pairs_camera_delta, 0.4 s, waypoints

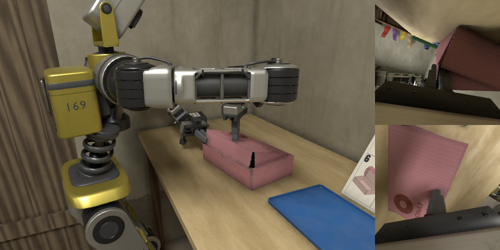R 166 40 910, 5 95 32, -49 30 -82, 0. L 75 56 1023, 48 43 -76, 86 -5 51, 8. Base. Camera 477, -5 -95 -32

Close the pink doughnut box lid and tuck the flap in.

R: position x=+0 y=+0 z=+0 | L: position x=-18 y=-15 z=+31 rotation rx=+0.1 ry=+0.0 rz=+0.0 grip=+1 | base forward=+0 left=+0 turn_left=+0.0
